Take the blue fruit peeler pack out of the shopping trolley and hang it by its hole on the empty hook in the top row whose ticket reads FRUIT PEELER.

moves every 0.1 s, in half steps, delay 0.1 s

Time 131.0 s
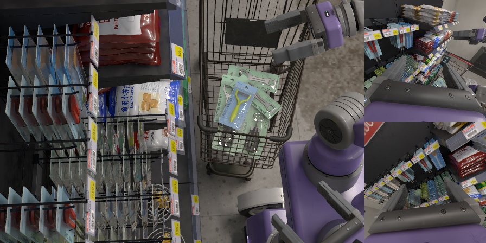C567 R545710383406530486498539592094e642712332 L551709302445526579583503556094e653720241

hold
R500502500 L500502500
R500510500e500510500 L500510500e500510500
R500520500e500522500 L500520500e500522500
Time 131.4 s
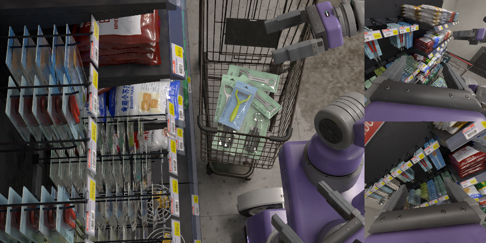C567 R545710383406530486498539592094e642712332 L551709302445526579583503556094e653721241

R500530500e500532500 L500530500e500532500
R500538500e500538500 L500538500e500538500
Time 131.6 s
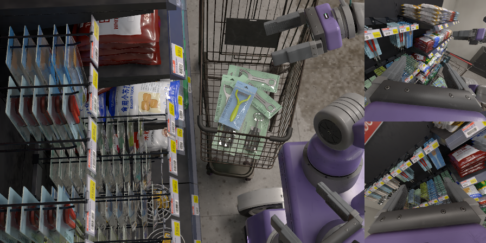C567 R545713383406530486498539592094e642716332 L551712302445525579583503556094e653724241

R500546500e500542500 L500546500e500542500
R500554500e503544499 L500554500e503546499
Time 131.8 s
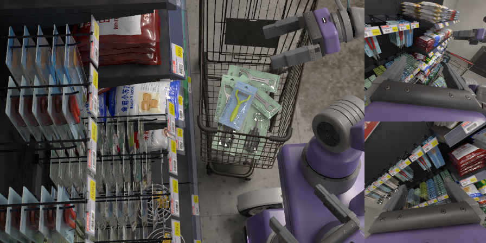C567 R545717383406530486498539592094e642720332 L551717302445526579583503556094e653729241

R500548500e503544499 L500548500e503544499
R500542500e500542500 L500542500e500542500
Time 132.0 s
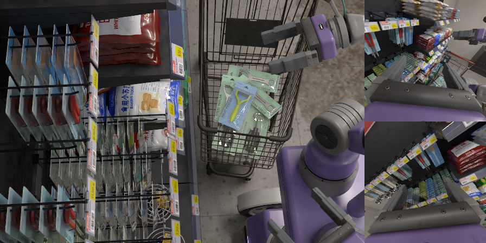C567 R545723383406530486498539592094e643725332 L551723302445526579582503556094e653734240

R500540500e500542500 L500540500e500542500
R500542500e500542500 L500542500e500542500
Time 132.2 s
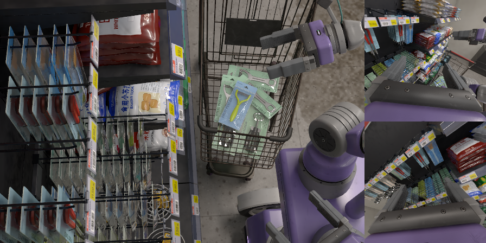C567 R545728383406530486498539592094e642730332 L551727302445525579582503556094e653738240

R500542500e500542500 L500542500e500542500
R500544500e500542500 L500544500e500542500
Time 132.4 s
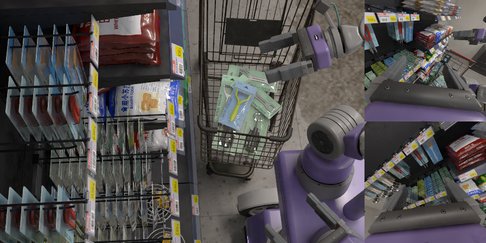C567 R545732383406530486498539592094e643734332 L551732302445525579582503556094e653743240

R500542500e500542500 L500542500e500542500
R500542500e500542500 L500542500e500542500
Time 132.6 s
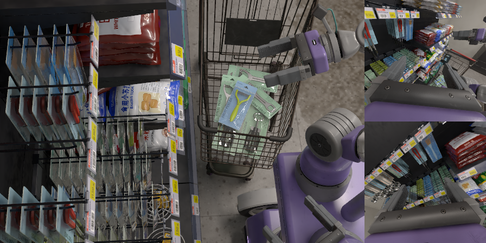C567 R545737383406530486498539592094e643739332 L551737302445525579583503556094e653747240

R500540500e500542500 L500540500e500540500
R500540500e500542500 L500540500e500540500
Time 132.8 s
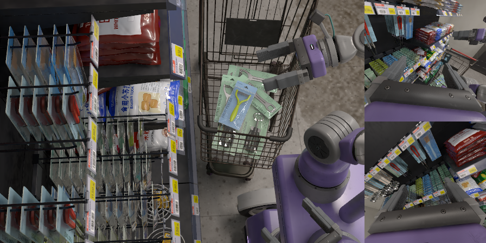C567 R545742383406530486498539592094e643743332 L551741302445526579583503556094e653752240

R500542500e500542500 L500542500e500542500
R500542500e500542500 L500542500e500542500
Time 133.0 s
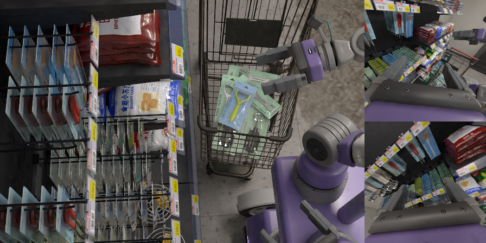C567 R545746383406530486498539592094e643748332 L551745302445525579583503556094e653756240

R500542500e500542500 L500540500e500542500
R500540500e498542499 L500540500e500542500
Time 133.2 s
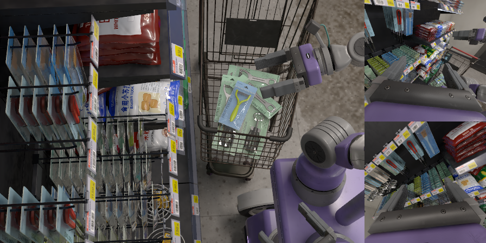C567 R545751383406530486498539592094e643752332 L551750302445525579582503556094e653761240

R500540500e498542499 L500542500e500542500
R500542500e500542500 L500542500e500542500
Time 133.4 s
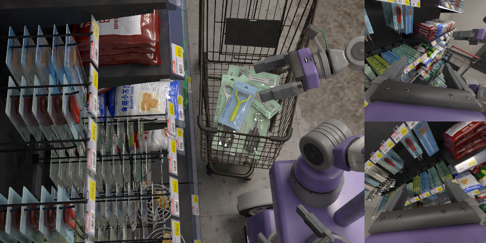C567 R545755383406530486498539592094e642757332 L551755302445525579582503556094e653766240

R500542500e500542500 L500542500e500542500
R500542500e500542500 L500542500e500542500
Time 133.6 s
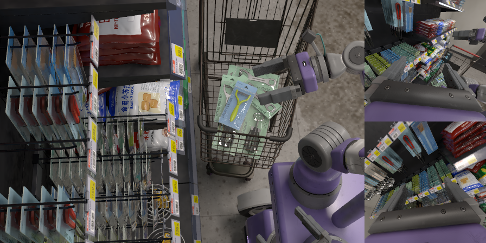C567 R545760383406530486498539592094e642762332 L551759302445525579583503556094e653770240

R500538500e500540500 L500538500e499540502
R500530500e497538501 L500530500e499538502
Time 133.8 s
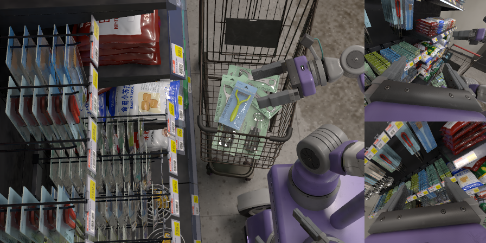C567 R545764383406530486498539592094e642766332 L551764302445525579583503556094e653775240

R500520500e497528501 L500520500e497528501
R500510500e498514499 L500510500e499514502
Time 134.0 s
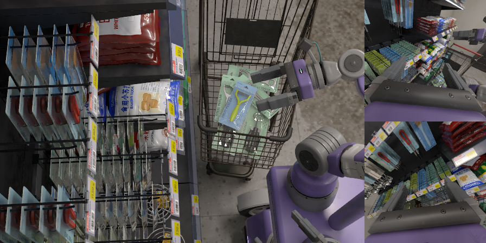C567 R545767383406530486498539592094e642769332 L551767302445525579583503556094e652778241

hold
hold
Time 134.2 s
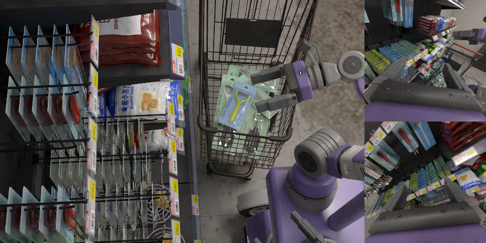C567 R545768383406530486498539592094e642770332 L551767302445525579583503556094e652778241

R495518518497504497500
R491536535494508493500
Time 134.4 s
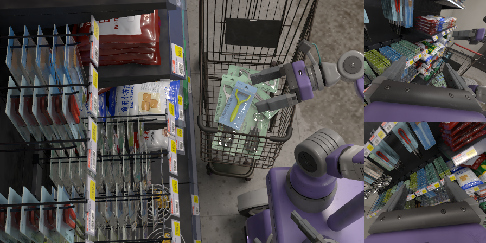C567 R545768383406530486499539592094e641769333 L551767302445526579583503556094e653778241

R485554554493512491500
R485564567490514487500
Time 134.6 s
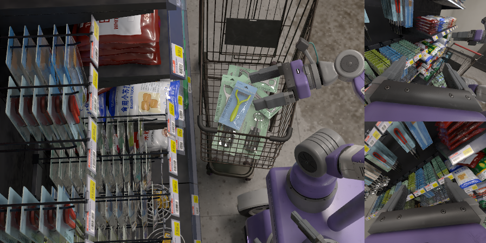C567 R544772388406533488503541591094e639767335 L551767301445525579583503556094e653778241

R484574575489518485500
R481580576489520485500
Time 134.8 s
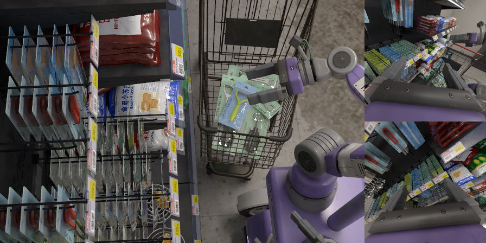C567 R542780396407537492510545589094e636763339 L551767301445525579583503556094e653778241

R483584577487520484500
R488584577487520484500
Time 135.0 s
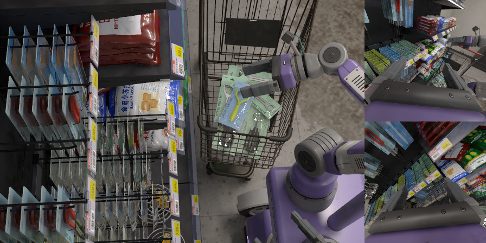C567 R540789404409542497519548586094e632759344 L551767301445525579583503556094e653778241

R490586576489522485500
R493586573489522485500
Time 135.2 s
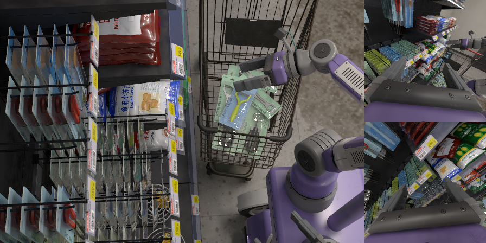C567 R539798413412547501528550582094e627756350 L551767302445525579583503556094e653778241

R493588568487522484500
R494588566487524484500
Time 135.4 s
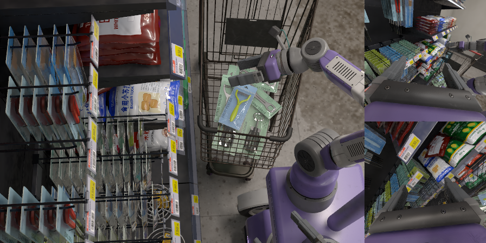C567 R538807420415552506537552577094e623753357 L551767301445525579583503556094e653778241

R499592564487524484500
R504596562489524483500
